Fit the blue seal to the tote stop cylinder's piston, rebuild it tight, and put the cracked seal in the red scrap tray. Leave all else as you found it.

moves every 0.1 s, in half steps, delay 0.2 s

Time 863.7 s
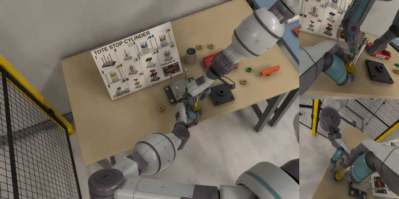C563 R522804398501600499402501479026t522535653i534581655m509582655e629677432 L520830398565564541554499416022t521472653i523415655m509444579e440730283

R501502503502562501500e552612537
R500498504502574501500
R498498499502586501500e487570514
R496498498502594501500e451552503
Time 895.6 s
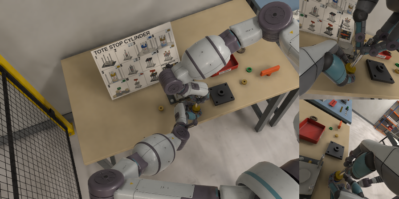C563 R521804398500600499600500509000t524551652i536570656m508562652e591713427 L519830398564564541555499416022t522472653i523415655m509444579e440730283

Ri495486494
R502498501t500513494i496489495m500499499
Rt499500498i497499497m501508501
Rt498487501i499509500m501517503
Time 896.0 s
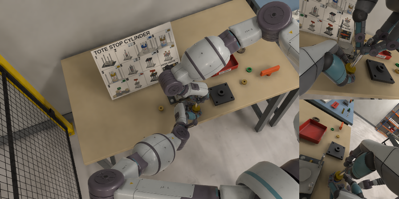C563 R521804398500600500600500510000t524551652i536571656m508563652e590713427 L519830398564564541555499416022t522472653i523415655m509444579e440730283

Rt498484502i499510499m501518503
Rt498485502i499507499m502517504
R500498500500502500500t499493501i497502498m502514503
R500498500500532500500t500498500m502511502
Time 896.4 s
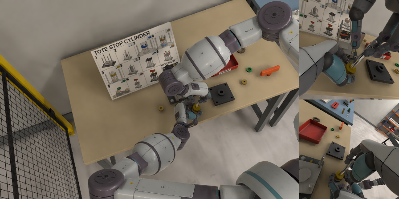C563 R521804398500600500600500510025t521535653i537585655m508578653e591713427 L520830398564564541554500416022t521472653i523416655m509444579e440730283

R502498501503572499500i496496498m502510502e517522512
R502498501501596498500i495494498e533522519
R500498500500604500500i497495499m501503501e546522524
R501498503499606502500i500498501m499495500e564518529
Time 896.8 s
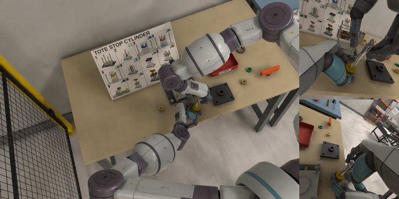C563 R521804398501600501594500467030t522535653i533583653m510588655e594717429 L519831398564564541554499416022t522472653i523415655m509444579e440730283

R502500501499604502500m499494499
R501498503499604502500i501500501m499495499e586512532
R502500501497604501500e593502531
R499498502497604503500
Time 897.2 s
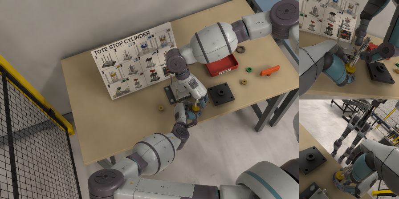C563 R521804398501600502545501411026t522535653i533581654m509582654e608720435 L519831398565564541554499416022t522472653i523415655m509444579e440730283

R500498500498604504500e605490525
R502498501498606504500e601474519
R502496501498606504500
R502498501498594504500e574446505
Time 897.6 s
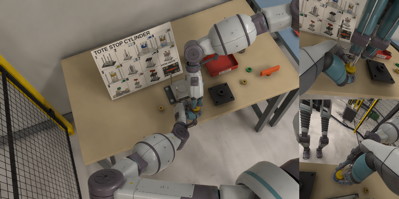C563 R521804399502600501470502405026t522535653i533581655m509581654e628716441 L519831398565564541554499416022t522472653i523415655m509444579e440730283

R500498500498576504500
R498498499500566504500e517416490
R498498499501554503500
R501496498501536503500
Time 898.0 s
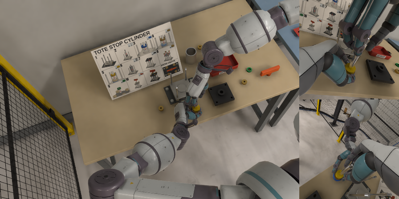C563 R521805399502600500421502439026t522535653i533581655m509581654e638702440 L519831398565564541554499416022t522472653i523415655m509444579e440730283

R503498499499520502500
R500498500499514502500
R500500500501514503500
R500500500502516501500e470440479
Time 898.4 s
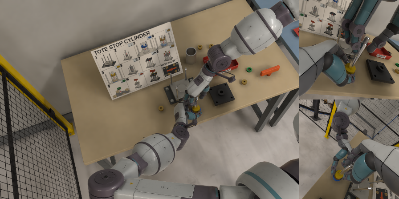C563 R521804398501600499411501455026t522535653i533581655m509581654e636691438 L519831398565564541554499416022t522472653i523415655m509444579e440730283

R500498500500516500500
R499498497500514500500e455432468
R501500498502514501500e439416454
R503500499501514498500e451434462
